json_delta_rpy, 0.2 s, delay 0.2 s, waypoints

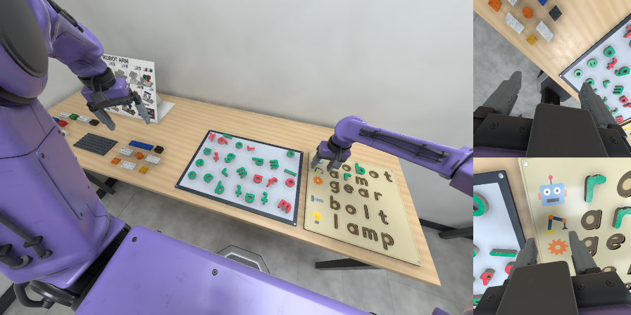R 565 -202 55, 0 0 -100, 7 -100 0, 53. L 380 460 269, 0 1 -100, 56 -83 0, 94. Base. Camera 120 22 603, 56 18 -81, 31 -95 0

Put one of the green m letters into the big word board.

{"right": {"position": {"x": -14.7, "y": 110.8, "z": 0.0}, "rotation": {"roll": 0.1, "pitch": 0.1, "yaw": -44.7}}, "left": {"position": {"x": -0.6, "y": 0.5, "z": -0.5}}, "base": {"forward": 0.4, "left": 0.0, "turn_left": 0.0}}
